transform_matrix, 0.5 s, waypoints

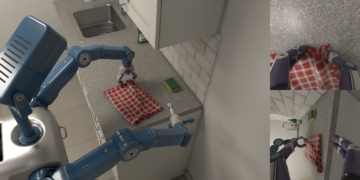R 744 43 1015, 25 87 -42, 14 -46 -88, 96, tips 0 -57 146, 12 56 146, -12 56 147. L 637 448 932, -3 3 -100, 99 -12 -4, 52, tips 0 36 145, 12 -31 147, -12 -36 146. Camera 253 -686 2095, 25 65 -72, 93 -38 -2
right matrix: 0.959 0.138 0.247 0.744 -0.158 -0.463 0.872 0.043 0.235 -0.875 -0.423 1.015; gripper: 0.096; thumb: 0.000 -0.057 0.146; index: 0.012 0.056 0.146; middle: -0.012 0.056 0.147
left matrix: 0.125 0.992 -0.035 0.637 0.992 -0.124 0.031 0.448 0.027 -0.038 -0.999 0.932; gripper: 0.052; thumb: 0.000 0.036 0.145; index: 0.012 -0.031 0.147; middle: -0.012 -0.036 0.146

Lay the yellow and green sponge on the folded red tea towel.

right matrix: 0.959 0.138 0.248 0.744 -0.159 -0.463 0.872 0.043 0.235 -0.876 -0.422 1.015; gripper: 0.095
left matrix: 0.154 0.987 0.043 0.636 0.987 -0.151 -0.057 0.458 -0.050 0.051 -0.997 0.963; gripper: 0.044; thumb: 0.000 0.032 0.146; middle: -0.012 -0.031 0.147
